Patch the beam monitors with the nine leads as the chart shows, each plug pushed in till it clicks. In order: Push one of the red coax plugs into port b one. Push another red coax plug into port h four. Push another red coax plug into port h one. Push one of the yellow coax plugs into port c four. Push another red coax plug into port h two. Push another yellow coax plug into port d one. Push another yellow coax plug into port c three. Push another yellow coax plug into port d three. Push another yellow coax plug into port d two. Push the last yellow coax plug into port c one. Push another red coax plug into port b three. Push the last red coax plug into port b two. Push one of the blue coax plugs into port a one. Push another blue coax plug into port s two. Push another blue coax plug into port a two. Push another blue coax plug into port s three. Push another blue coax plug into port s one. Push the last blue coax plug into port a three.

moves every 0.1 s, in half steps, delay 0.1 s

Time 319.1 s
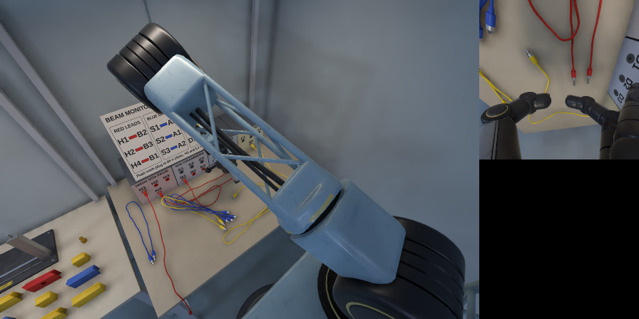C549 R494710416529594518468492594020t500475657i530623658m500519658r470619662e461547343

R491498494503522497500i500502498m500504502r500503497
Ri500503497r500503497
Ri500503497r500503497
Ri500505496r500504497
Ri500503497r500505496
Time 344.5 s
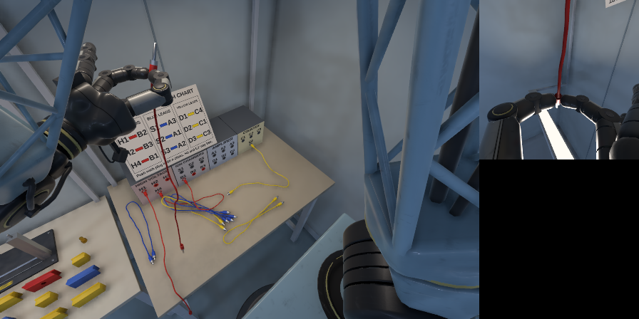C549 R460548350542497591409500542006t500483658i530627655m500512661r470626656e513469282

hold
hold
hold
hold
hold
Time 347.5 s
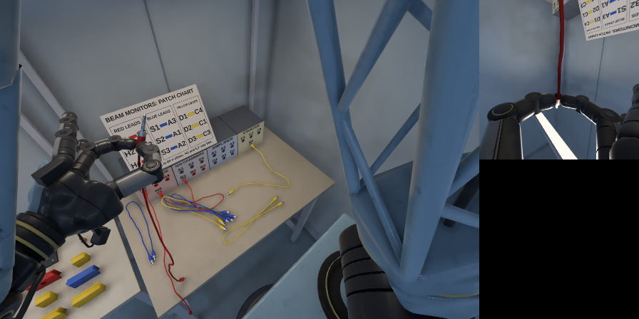C549 R455571322530514594405497531006t500483658i530627655m500512661r470626656e504472276

R490540493493494504500
R487542493492494503500
R486542497492492503500
R482540499490492504500
R482538499490492504500
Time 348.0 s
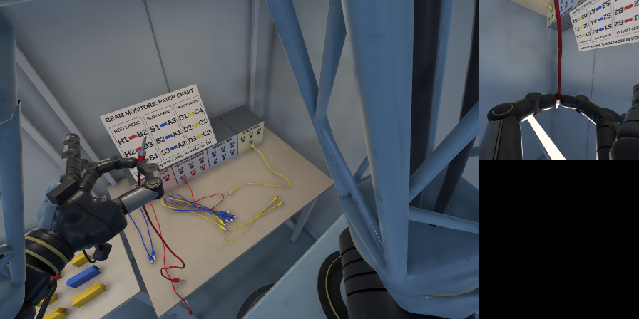C549 R452581320525520595403496526006t500483658i530627655m500512661r470626656e499474277

R482538499490492504500
R482540499492492503500
R477542500490490504500
R463566503483484506500
R448592505477478509500
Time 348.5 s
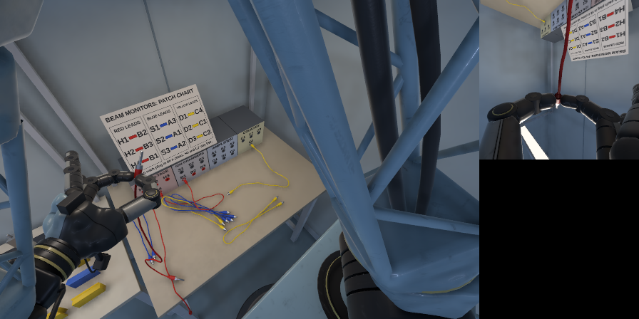C549 R445594320515530594402495517006t500483658i530627655m500512661r470626656e494477279

R435608509473474507500
R428610513470472507500
R435610523470470507500
R446612531470470507500
R455614543470468504500
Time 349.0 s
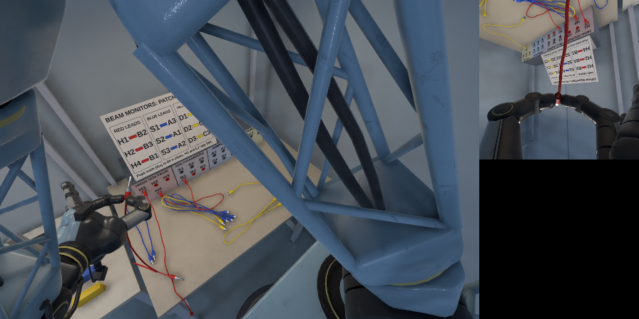C549 R428622325493551586400491497006t500483658i530627655m500512661r470626656e483485287

R458614551470468502500
R465614558472468500500
R471614564473468502500
R475616568475468500500
R479618569476470499500
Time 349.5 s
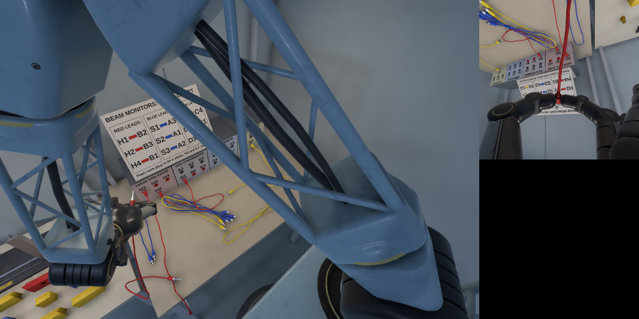C549 R418652339473568568404488474006t500483658i530627655m500512661r470626656e475496305

R489616571479470499500
R496614569482472499500e492576619
R507614572486474500500
R515616576492476500500
R523616576494478500500e508602620
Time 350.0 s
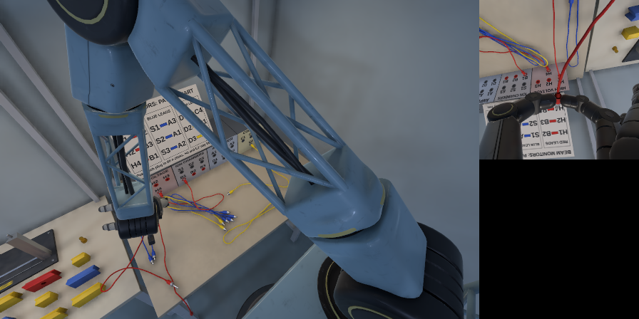C549 R418681356462577552412486455006t500483658i530627655m500512661r470626656e471517332

R524612575497478503500e516606617
R519608581499482501500e523604607
R506604585499484501500
R482582586500488503500
R464556582500492503500
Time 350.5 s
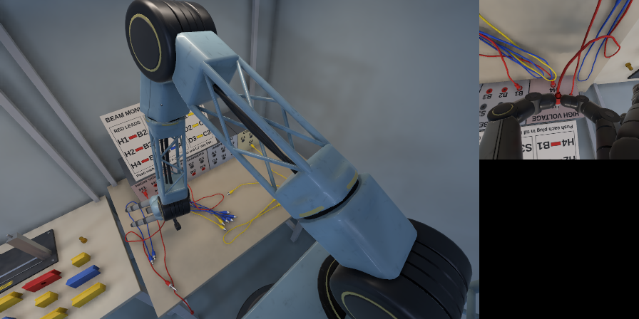C549 R420706374455577545419486444006t500483658i530627655m500512661r470626656e474542355

R461530565
R471518547500498500500
R485506527
hold
hold
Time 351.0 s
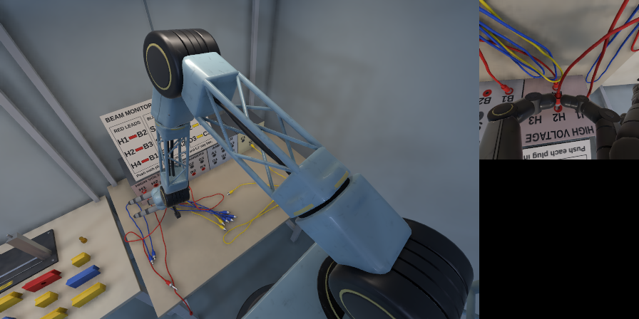C549 R413712387454577544420485441006t500483658i530627655m500512661r470626656e474547358

hold
R500500500
hold
hold
hold
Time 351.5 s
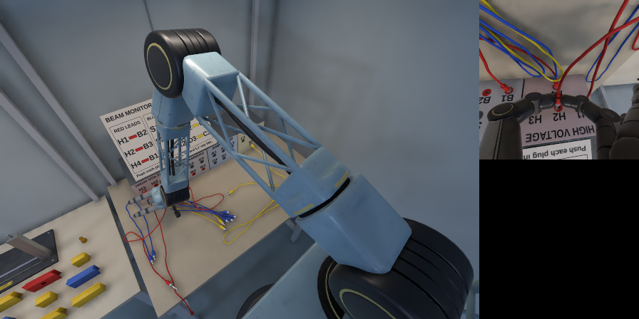C549 R413712387454577544420485442006t500483658i530627655m500512661r470626656e474547358

hold
hold
hold
hold
R499500501493498496500e507494504
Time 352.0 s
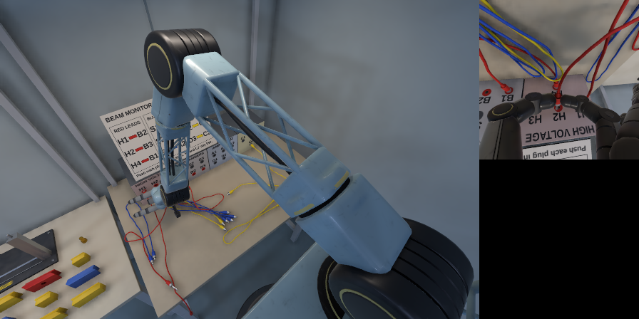C549 R413712387454577544420485442006t500483658i530627655m500512661r470626656e474547358

R497500500489498492500
hold
hold
hold
hold
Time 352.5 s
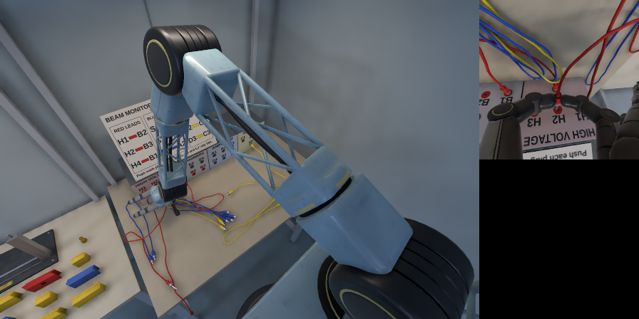C549 R413713386456581540420485442006t500483658i530627655m500512661r470626656e475546357

hold
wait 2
R499500501
R496502504
R492504506
R490504507
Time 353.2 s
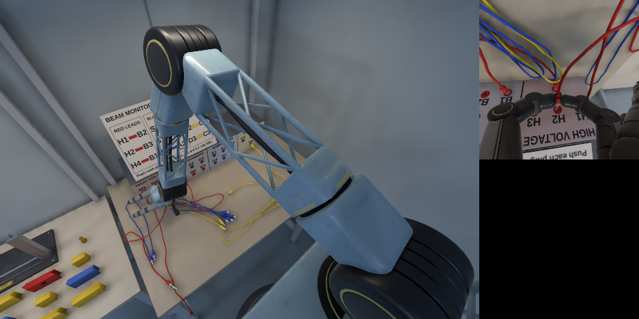C549 R412713387456581540420485442006t500483658i530627655m500512661r470626656e474546357

R490502507
R490502507
R490502507
R490502507
R493502507
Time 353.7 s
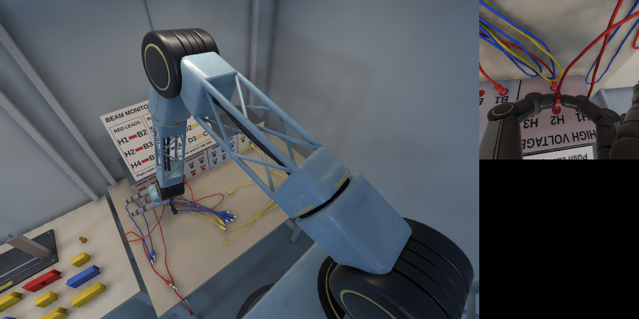C549 R409714389456581540420485442006t500483658i530627655m500512661r470626656e473547357

R494500509
R494500509
R496498510
R494498509
R494494509e507500507
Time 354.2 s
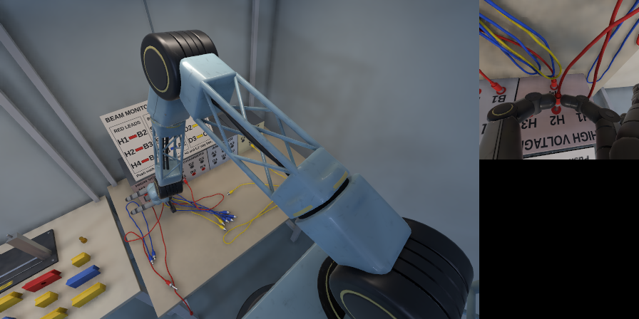C549 R408713391456581540420485442006t500483658i530627655m500512661r470626656e473548357

R497494506e509496506
R497492509
R496494507
R494492509
R494492511
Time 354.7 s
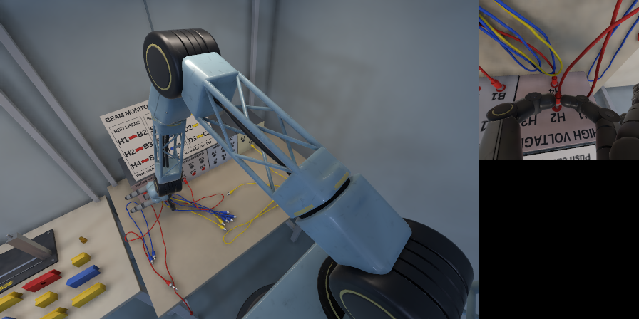C549 R408713392456581539420485442006t500483658i530627655m500512661r470626656e474547357

R493494513
R492496514
R490498513
R492498511
R492496511
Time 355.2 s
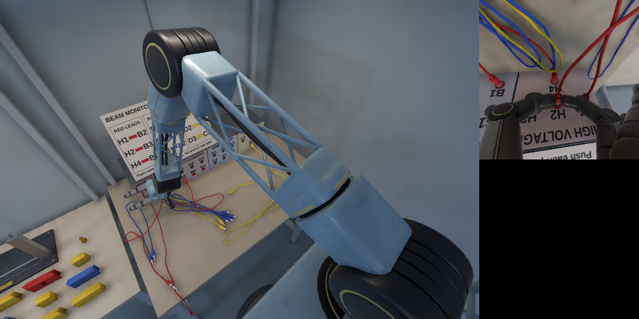C549 R406712394456581539420485442006t500483658i530627655m500512661r470626656e474547357

R489496514
R489496517
R486498520
R486498520
R487498518
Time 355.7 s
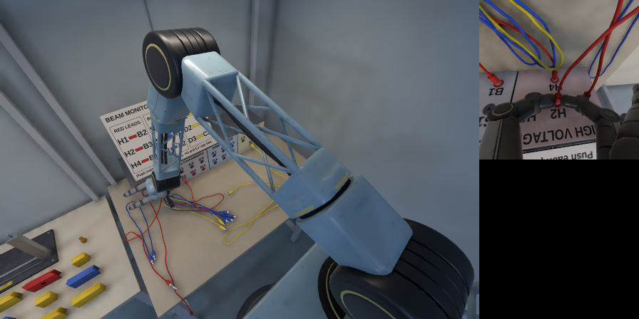C549 R405712396456581539420485442006t500483658i530627655m500512661r470626656e474547357

R489498517
R487498516
R487498518
R487498518
R500500500500500500500
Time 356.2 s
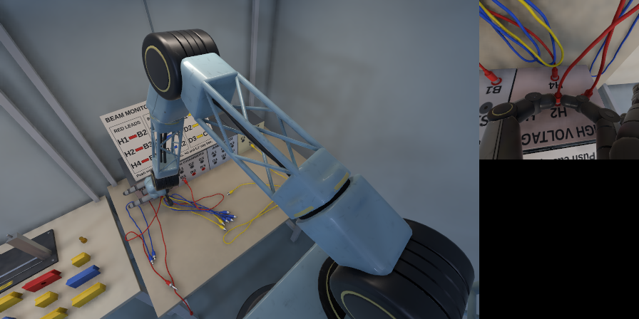C549 R404712397456581539420485442006t500483658i530627655m500512661r470626656e473548357

hold
hold
hold
hold
hold
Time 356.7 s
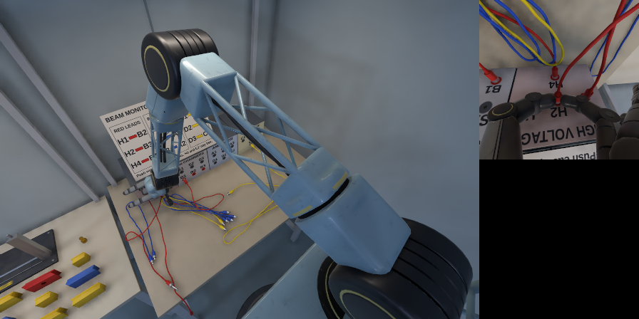C549 R404712397456581539420485442006t500483658i530627655m500512661r470626656e473547357

Rt500512493m500481488r500501499
Rt500503498m500494497
Rt500499500m500501500r500500501
Rr500500501
Rt500499500
R500498500t500498500m500502500r500501500
Rt500495500m500504500
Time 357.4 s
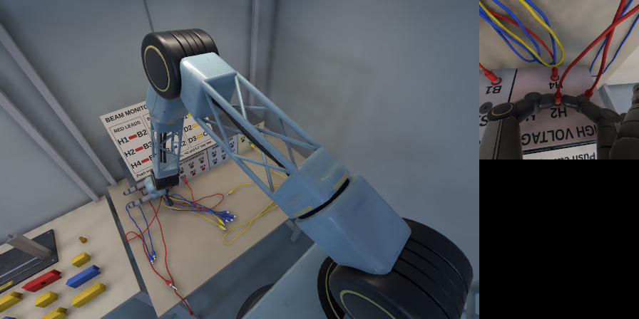C549 R404712397456581539420485442009t500481658i530627655m500513661r470624658e473547357

Rt500493500i500499501m500508500r500502498
R500500500t500493500m500509500r500501499
Rt500496500i500498502
Rt500499499m500504499
hold
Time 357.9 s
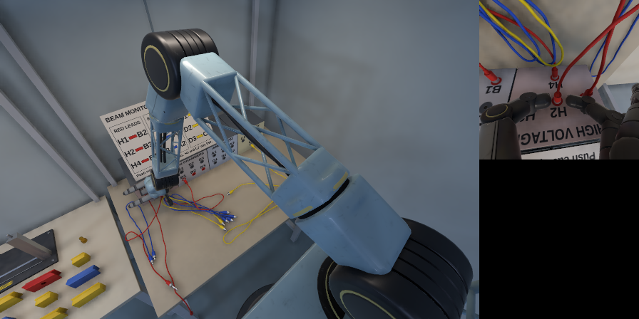C549 R404712397456581539420485442025t500475657i530625657m500523660r470625656e473547357

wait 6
R503498497
R511492483
R524482467
R544462450500498500500
R566450450503490500500e541440507
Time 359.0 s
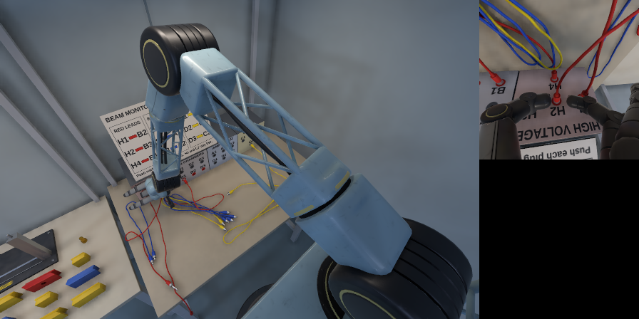C549 R409708391456581539420485441025t500475657i530625657m500523660r470625656e475542356

R597460475511474497500e569452535
R622480508520456494500e594472562
R626494529528444494500e599496573
R618498535531438497500e601508572
R602500531528440500500e604514569
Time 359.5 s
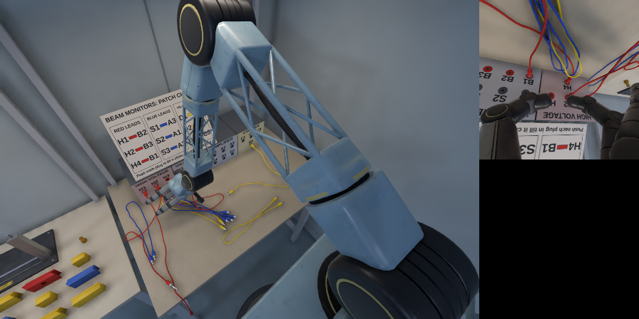C549 R436702391445576535447502415025t500475657i530625657m500523660r470625656e495536368

R589502529521444501500
R579502528514448500500
R568502525506456497500
R558500521500464494500
R552500518497468494500
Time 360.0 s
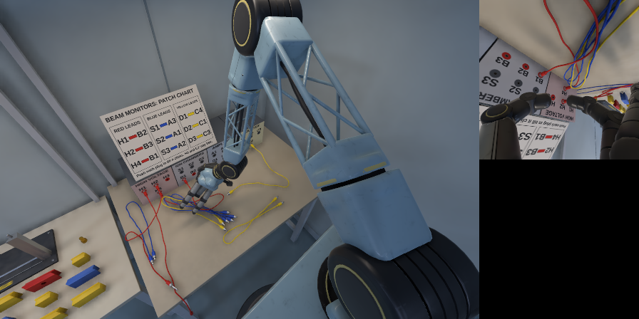C549 R454702397435574518486512402025t500475657i530625657m500523660r470625656e519537380

R551502520496468493500
R550502518496468490500
R545500520497472489500e552494510
R540500517496474487500e516488499
R535500515494476486500e477486489
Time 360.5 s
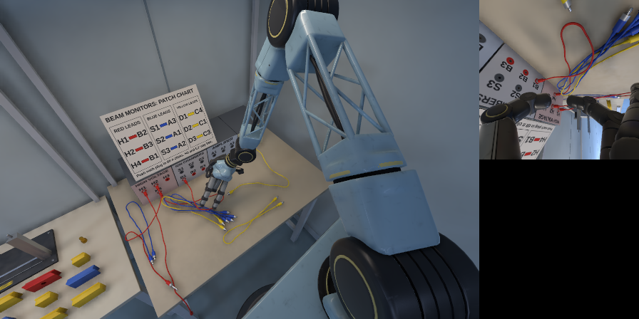C549 R467702401440580498515509401025t500475657i530625657m500523660r470625656e533535383

R538500515493478484500e450484482
R540500514493476484500e431486476
R548500517494472480500e416492471
R557502520494466472500e406498467
R565500522494462469500e406504467
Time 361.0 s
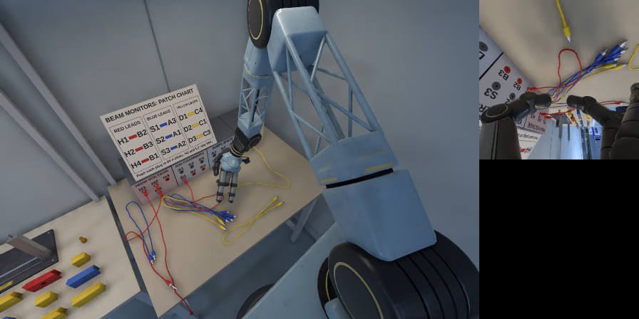C549 R479702405458589481539499408025t500475657i530625657m500523660r470625656e518533377

R574498525496462470500e422510474
R578500526498466476500
R565500522500474483500
R547502515501482490500
R523502508
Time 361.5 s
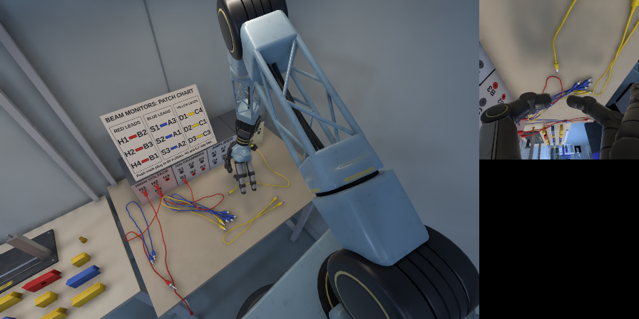C549 R494702409476593473558491419025t500475657i530625657m500523660r470625656e507535374

hold
hold
hold
hold
hold
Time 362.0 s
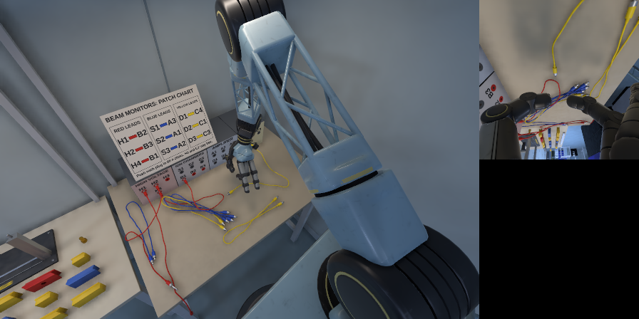C549 R495702410477593473559491420025t500475657i530625657m500523660r470625656e507535374

hold
R499514499499498501500
R494532497493498504500
R490562496485496513500
R487582496477496520500
R490594496475496523500e554624562
